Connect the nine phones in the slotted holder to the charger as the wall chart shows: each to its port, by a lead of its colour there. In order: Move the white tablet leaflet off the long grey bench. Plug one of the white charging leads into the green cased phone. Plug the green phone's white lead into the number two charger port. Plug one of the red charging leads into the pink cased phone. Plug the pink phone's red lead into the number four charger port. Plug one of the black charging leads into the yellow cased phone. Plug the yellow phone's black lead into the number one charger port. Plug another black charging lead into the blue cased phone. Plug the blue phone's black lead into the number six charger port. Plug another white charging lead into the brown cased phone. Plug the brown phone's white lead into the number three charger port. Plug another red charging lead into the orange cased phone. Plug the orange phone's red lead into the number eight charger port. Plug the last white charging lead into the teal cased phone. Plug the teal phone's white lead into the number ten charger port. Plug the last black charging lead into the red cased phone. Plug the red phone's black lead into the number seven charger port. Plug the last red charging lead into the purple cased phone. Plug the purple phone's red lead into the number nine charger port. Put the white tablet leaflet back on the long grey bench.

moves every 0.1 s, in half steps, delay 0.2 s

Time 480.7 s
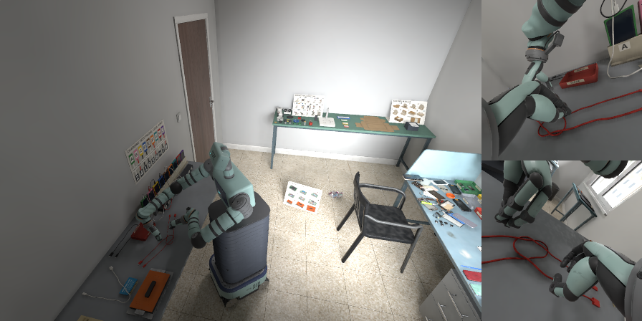C533 R358826515501600501573500432007t514525591i515554591m505537562e382773586 L378823537460590519585528545000t511458602i517463604m505457605e440773472

R516522515 L494524523t505476486
R518528516 L495526522t505479488i498513493m500510495e506528525
R516528515 L499524514t505485493i499508496m503507497e512532517
R511522509 L501522506502500501500t505486493
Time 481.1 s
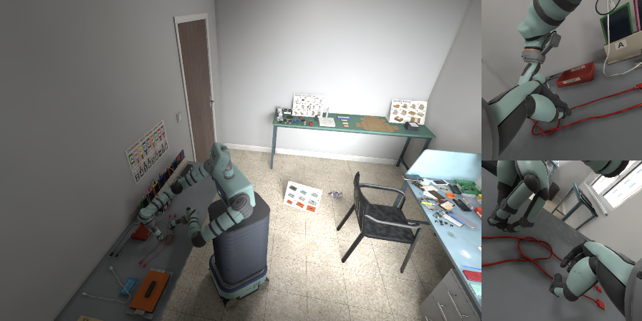C533 R361830517501600501573500432007t514525591i515554591m505537562e383777589 L377828541460590518585528545000t510456601i517465603m501458605e440777477

R508518503 L503516500t504488495i499507497
R504516501 L503506500
R504512501 Lt506477485i498516490m501514492
Lt506477485m501515492
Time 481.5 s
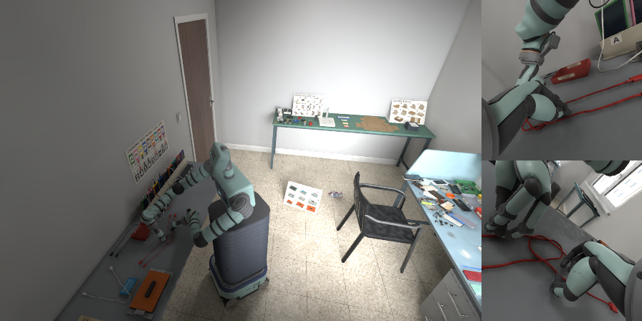C533 R362835518501600501573500432007t514525591i515554591m505537562e384779590 L377832542460590519584528545000t511455602i517464603m503457606e442781478

hold
hold
Rt500502500i500498501
Rt500505500i500496501
Rt500504500i500495500
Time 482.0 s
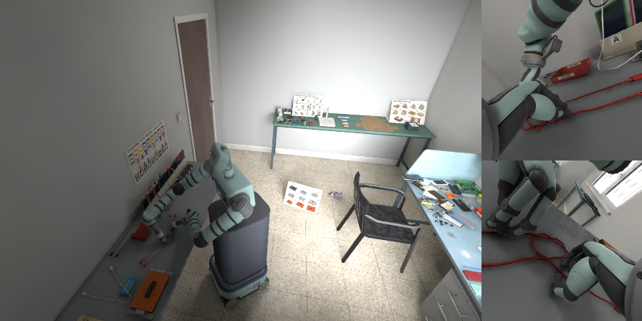C533 R363837518501600501573500432007t514526591i515553592m505537562e384780590 L377832542460590519584528545000t511454601i517465603m503458606e442781478

R502498501t500503500i500495500
Rt500502500i501495500
Rt500502500i501495500
Rt500503500i501495500
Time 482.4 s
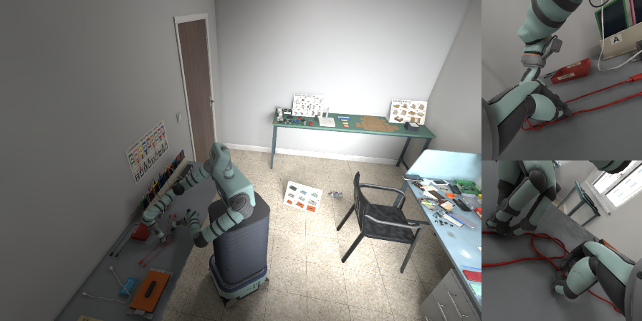C533 R363837518501600501573500432000t515530591i515548592m505537562e384780590 L377832542460590519584528545000t512454601i517465603m503458606e442781478

R502500501t500504500i500495499
R502502501t500504500i500495499
R502504501t500502499i500498499
R502506501i501497498
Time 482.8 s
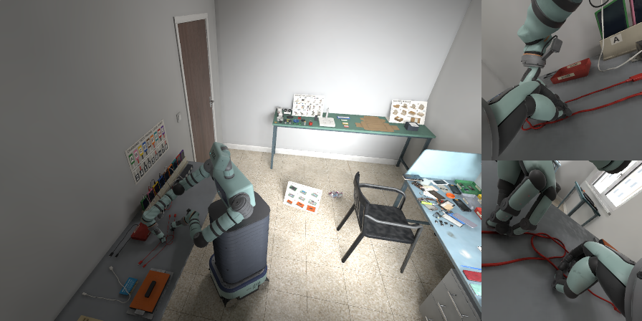C533 R362837518501600501573500432000t514532591i516544592m505537562e384780590 L377832542460589519584528545000t512454601i517465603m503458606e442780478

Rt501504497i501496497m500500497
R502506501
R503506502
R503506502m500500497
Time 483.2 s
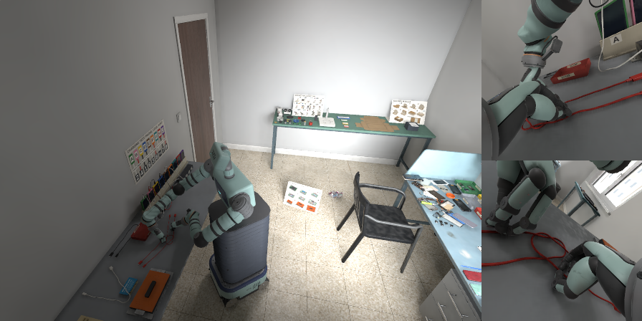C533 R363837518501600500573500432000t515531590i516544590m505537560e384780589 L377832542460590519584528545000t512454601i517465603m503458606e442780478

hold
Rm500500497
R503508502m500500497
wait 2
Rm500501499
hold
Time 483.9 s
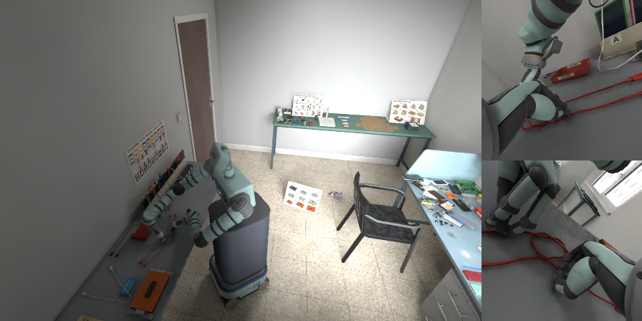C533 R363837518501600500573499432000t515531589i516543590m505537554e385780589 L377832542460590519584528545000t512454601i517465603m503458606e442780478

hold
R502492501
R502486501500500503500
R501478498499502502500
R501468496498508499500
R498448493497514495500
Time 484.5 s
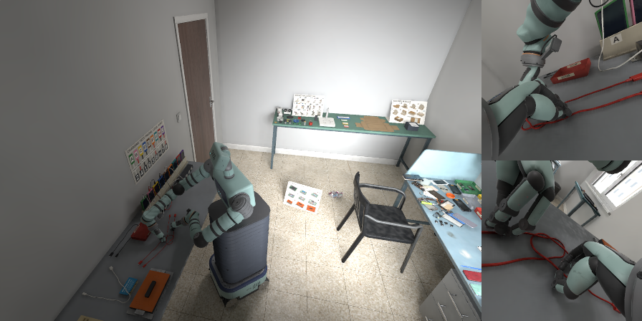C533 R362836518500600501573500432000t515531590i516544591m505538554e384779591 L377832542460590519584528545000t512454601i517465603m503458606e442781478

R494432488496520489500
R492420478496524489500
R490418471496526489500
R488430473492532484500
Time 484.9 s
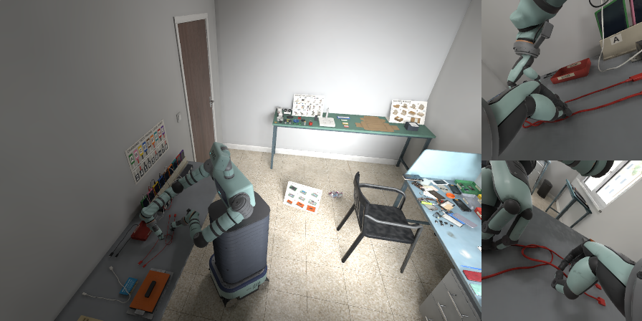C533 R361824516505600498564495423000t515531590i516544591m505538554e381775593 L377832542460590519584528545000t512454601i517465603m503458606e442781478

R489442476489542481500
R489446476491546480500
R488446473489548478500
R488446470489548478500
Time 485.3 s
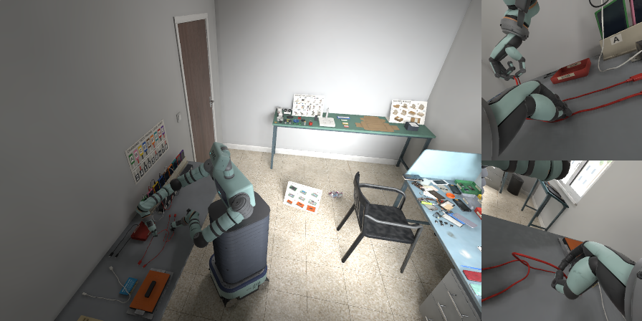C533 R359809509516598489539484409000t515531590i516544591m505538554e379772596 L377832542460590519584528545000t512454601i517465603m503458606e442781478

R488446467489548478500
R486446466489548478500
R486446466489548481500
R487446464489548481500e492480504
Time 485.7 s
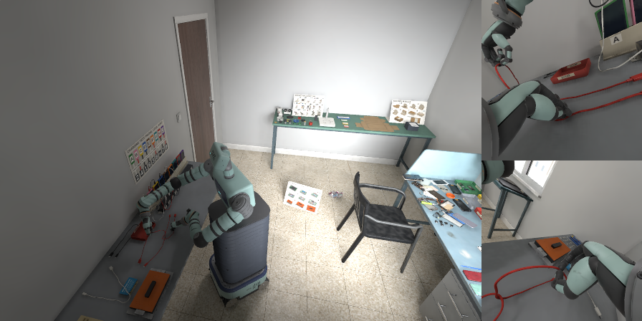C533 R355798502525593474500473404000t515531590i516544591m505538554e378771598 L377832542460590519584528545000t512454601i517465603m503458606e442781478

R487446462489548478500
R485444458489548478500
R485444452491548480500
R484442449491548480500
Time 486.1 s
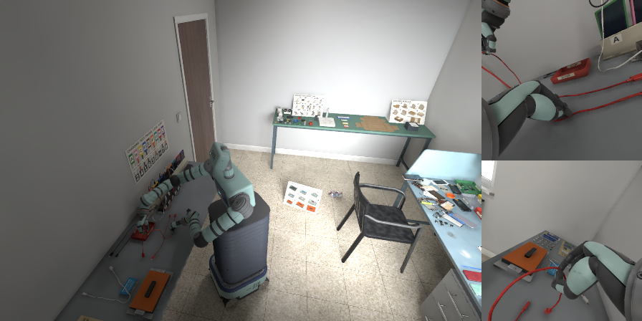C533 R352786493527586457461469413000t515531590i516544591m505538554e376765598 L377832542460590519584528545000t512454601i517465603m503458606e442780478

R484442449489550481500
R483444448489550481500
R483444448491548480500
R486442456491544483500
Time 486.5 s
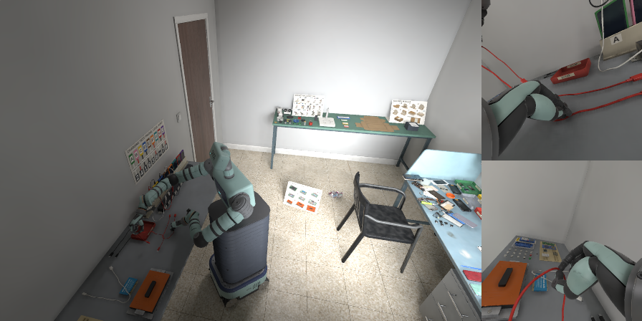C533 R347773481522578442428472436000t515531590i516544591m505538554e376759590 L377832542460590519584528545000t512454601i517465603m503458606e442780478

R492438465493536487500
R495434478496522492500
R499430492
R501422498
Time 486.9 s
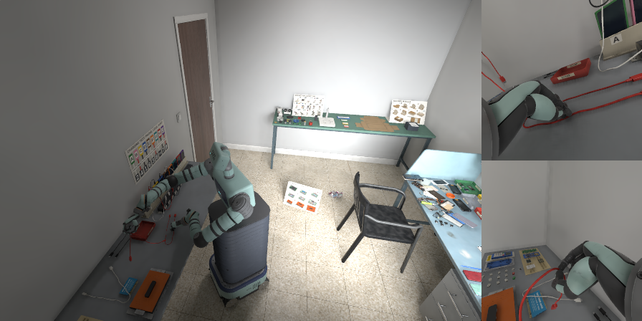C533 R343760472513572432410480461000t515531590i516544591m505538554e377753580 L377832542460590519584528545000t512454601i517465603m503458606e442780478

R503416500
R504414501
R504410501
R504408501
